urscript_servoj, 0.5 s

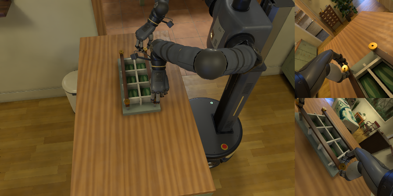R joints 118 38 -117 127 -114 52 -109, 460 -63 91, 1 0 -100, 87 50 1, 20, tips 13 28 124, 25 62 126, 6 63 126, -10 43 56, -22 42 51. L joints -51 143 47 121 95 -96 158, 436 267 91, 0 0 -100, -4 -100 0, 20, tips 15 -28 124, 24 -63 126, 5 -63 125, -10 -43 56, -22 -42 51. Torso joints 645. Base. Camera 512 916 930, -4 -61 -79, -100 7 0
servoj([2.0672, 0.6656, -2.0472, 2.2193, -1.9976, 0.8991, -1.9102]) # right
rq_move(202) # right
set_thumb([0.013, 0.028, 0.124]) # right
set_index([0.025, 0.062, 0.126]) # right
set_middle([0.006, 0.063, 0.126]) # right
set_ring([-0.010, 0.043, 0.056]) # right
set_little([-0.022, 0.042, 0.051]) # right
servoj([-0.8901, 2.4977, 0.8243, 2.1055, 1.6607, -1.6680, 2.7497]) # left
rq_move(203) # left
set_thumb([0.015, -0.028, 0.124]) # left
set_index([0.024, -0.063, 0.126]) # left
set_middle([0.005, -0.063, 0.125]) # left
set_ring([-0.010, -0.043, 0.056]) # left
set_little([-0.022, -0.042, 0.051]) # left
set_torso([0.645])
set_base([0.000, 0.000, 0.0000])

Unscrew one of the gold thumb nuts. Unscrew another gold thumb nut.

servoj([2.0575, 0.3588, -1.9790, 2.1349, -1.8558, 1.4774, -0.9921]) # right
rq_move(162) # right
set_thumb([0.015, 0.023, 0.124]) # right
set_index([0.023, 0.072, 0.125]) # right
set_middle([0.006, 0.073, 0.125]) # right
set_ring([-0.010, 0.041, 0.060]) # right
set_little([-0.022, 0.041, 0.055]) # right
servoj([-0.7619, 2.2242, 0.7313, 2.3843, 1.1692, -1.3877, 2.0368]) # left
rq_move(166) # left
set_thumb([0.015, -0.022, 0.124]) # left
set_index([0.024, -0.071, 0.125]) # left
set_middle([0.006, -0.071, 0.125]) # left
set_ring([-0.010, -0.041, 0.060]) # left
set_little([-0.021, -0.039, 0.055]) # left
set_base([0.000, 0.000, -0.0002])
